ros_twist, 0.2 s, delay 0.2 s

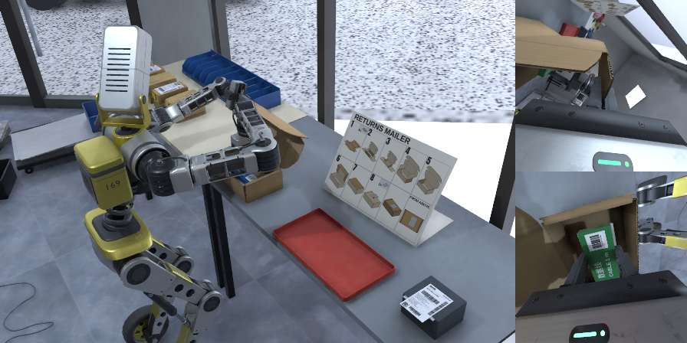R 425 -65 914, -1 -1 -100, -100 1 1, 49. L 547 113 1035, 0 -100 0, 39 0 92, 2. Base. Camera -350 -1436 1948, 42 71 -57, 83 -55 -7

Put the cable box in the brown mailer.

right_twist: {linear: {x: -0.001, y: 0.032, z: -0.083}, angular: {x: 0.00, y: 0.00, z: 0.00}}
right_gripper: {position: 0.043}
left_twist: {linear: {x: 0.000, y: 0.000, z: 0.000}, angular: {x: 0.00, y: 0.00, z: 0.00}}
left_gripper: {position: 0.000}
cmd_vel: {linear: {x: 0.000, y: 0.000}, angular: {z: 0.00}}
